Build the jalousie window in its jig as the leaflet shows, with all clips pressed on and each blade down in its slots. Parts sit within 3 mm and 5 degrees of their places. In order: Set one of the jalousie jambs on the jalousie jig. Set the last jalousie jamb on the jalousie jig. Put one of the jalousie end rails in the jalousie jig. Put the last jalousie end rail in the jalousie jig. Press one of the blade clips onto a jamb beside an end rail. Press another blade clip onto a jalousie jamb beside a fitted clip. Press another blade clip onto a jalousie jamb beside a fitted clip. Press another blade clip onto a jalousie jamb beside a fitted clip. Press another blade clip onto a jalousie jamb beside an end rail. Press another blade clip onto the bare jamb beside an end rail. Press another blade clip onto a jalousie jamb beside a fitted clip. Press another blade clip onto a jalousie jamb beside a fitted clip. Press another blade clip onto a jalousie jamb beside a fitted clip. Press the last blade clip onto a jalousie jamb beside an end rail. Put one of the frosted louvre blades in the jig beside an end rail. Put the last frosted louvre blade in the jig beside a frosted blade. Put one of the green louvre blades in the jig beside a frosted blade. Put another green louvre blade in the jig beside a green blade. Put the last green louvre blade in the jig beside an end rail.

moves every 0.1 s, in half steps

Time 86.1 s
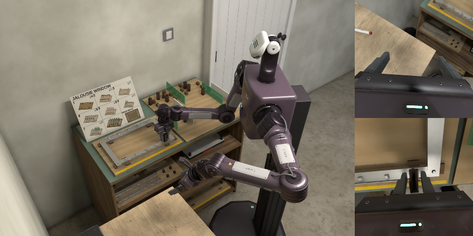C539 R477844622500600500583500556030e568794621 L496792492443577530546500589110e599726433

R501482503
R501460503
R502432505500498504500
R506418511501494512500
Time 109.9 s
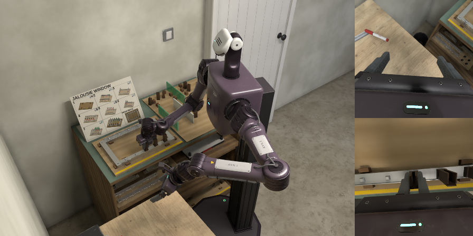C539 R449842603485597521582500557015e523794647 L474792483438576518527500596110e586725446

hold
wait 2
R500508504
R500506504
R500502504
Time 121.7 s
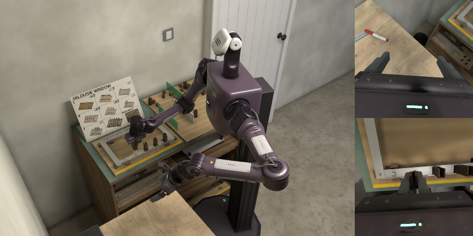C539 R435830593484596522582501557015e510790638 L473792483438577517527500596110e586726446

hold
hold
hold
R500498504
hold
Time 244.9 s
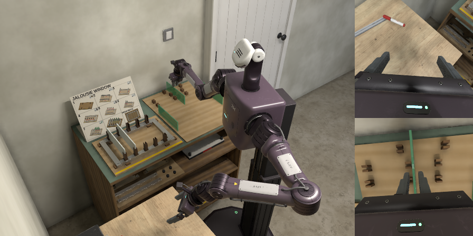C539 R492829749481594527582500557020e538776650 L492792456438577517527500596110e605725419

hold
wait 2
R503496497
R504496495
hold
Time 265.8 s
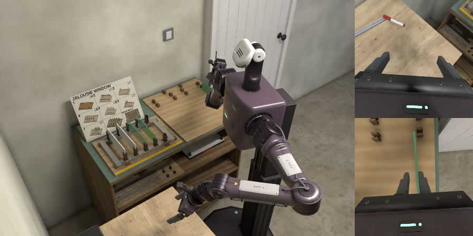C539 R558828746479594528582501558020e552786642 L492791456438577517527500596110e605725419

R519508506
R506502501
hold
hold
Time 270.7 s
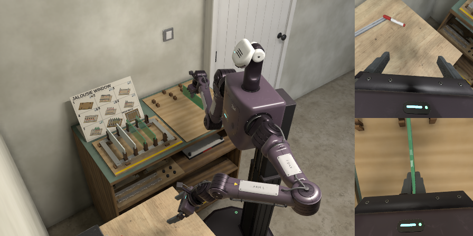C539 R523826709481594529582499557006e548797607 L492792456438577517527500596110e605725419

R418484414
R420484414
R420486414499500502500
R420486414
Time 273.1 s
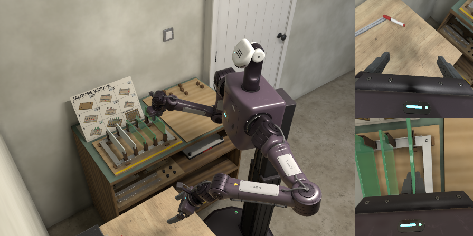C539 R461823646480594528582501557006e559796622 L492792456438577517527500596110e605725419

R502516501
R502524501
R502530501
R504532502
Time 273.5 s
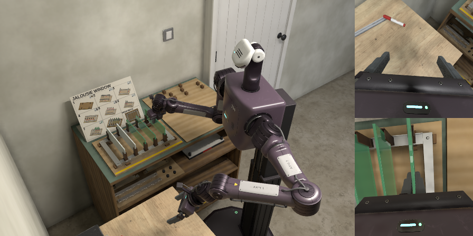C539 R461830646480594528582501557006e560796621 L492792456438577517527500596110e605725419

R504532502
R502526501
R502516501
hold
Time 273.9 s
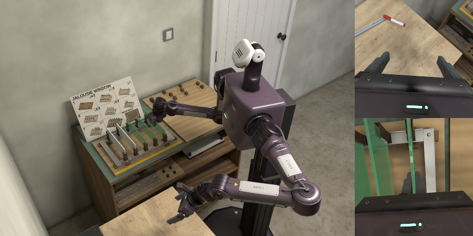C539 R461834646480594528582501557006e561796621 L492792456438577517527500596110e605725419

hold
R502502501500500500515
R502502501500500500514
hold
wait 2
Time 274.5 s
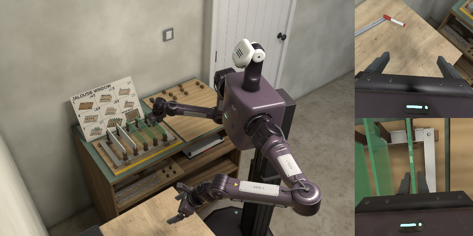C539 R461835646480594528582501557020e561796621 L492792456438577517527500596110e605725419

hold
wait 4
R501500503
hold
hold
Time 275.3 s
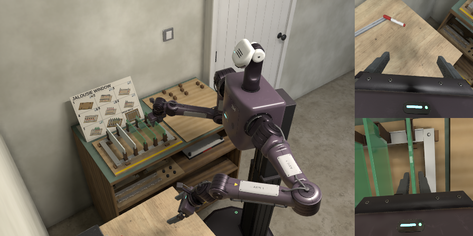C539 R461835646480594528582501557020e561796621 L492792456438577517527500596110e605725419

hold
R502482501
R502460501
R504434502
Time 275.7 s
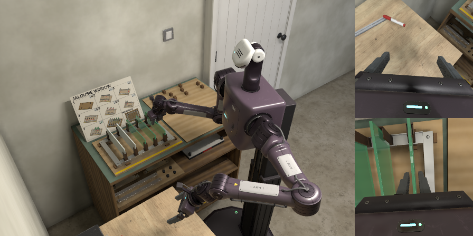C539 R461831646480594528582501557020e561796621 L492792456438577517527500596110e605725419

R512414499504500502500
R535410489508500506500
R559416480511500509540
R567426477513500510500
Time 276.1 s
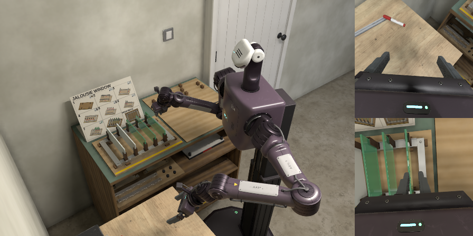C539 R470810643475591534582501557020e566794627 L492792456438577517527500596110e605725419

R564436478514500508500
R548456484510500507500e538474543
R528474491507500503500e521482527
R512488497504502502500
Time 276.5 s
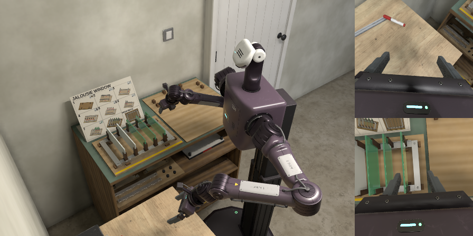C539 R479801639471587540582501557060e575788637 L493791456438576517527500596110e605725419

hold
hold
hold
hold
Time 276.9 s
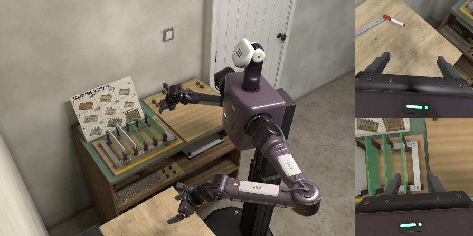C539 R479801639471586541583501556060e576787638 L492792456438577517527500596110e605725419

hold
hold
hold
hold
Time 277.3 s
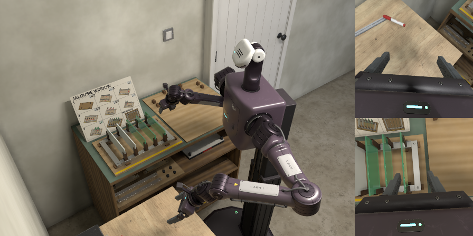C539 R479801639471586541583501556060e576787638 L492792456438577517527500596110e605725419

hold
hold
hold
hold
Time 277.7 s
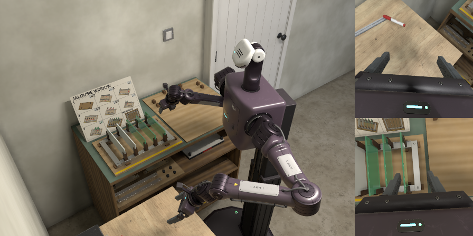C539 R479801639471586541583501556060e576787638 L492792456438577517527500596110e605725419

done
